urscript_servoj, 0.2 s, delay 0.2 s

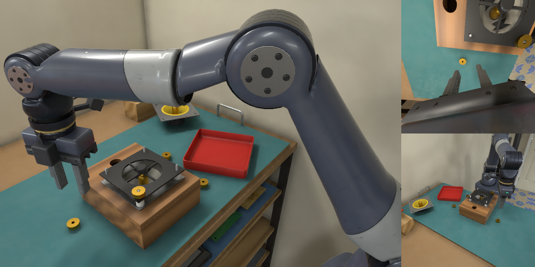R joints -33 45 48 0 87 -88, 543 310 132, 0 0 -100, -86 -50 0, 40. Torso joints 430. Camera 67 421 511, 62 -58 -53, -68 -73 0
servoj([-0.5677, 0.7909, 0.8295, 0.0043, 1.5208, -1.5303])
rq_move(163)
set_torso([0.430])

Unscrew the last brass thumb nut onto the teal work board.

servoj([-0.5316, 0.5256, 1.1725, 0.0018, 1.4510, -1.2470])
